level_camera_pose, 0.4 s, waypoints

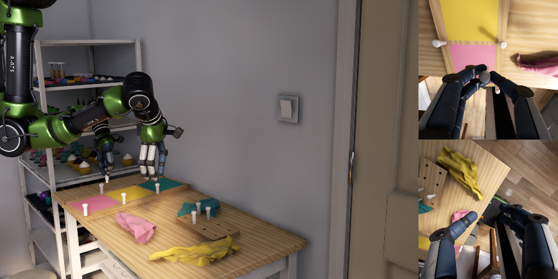R -151 319 1063, 0 100 0, -31 0 -95, 38, tips 0 -28 145, 12 27 146, -12 27 147. L -407 449 1536, 1 100 0, 63 -1 -78, 0, tips 0 8 145, 12 -11 147, -12 -4 145. Base. Camera 1383, -1 21 98, 100 3 0
R462580516500600500469500405038t500500500i500500500m500500500 L398612634501600500563499422000t500500500i500500500m500500500 B500500500

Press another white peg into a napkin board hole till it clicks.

Rm500499500 L377616636503600504565501424000t500494497i500509496m500502498
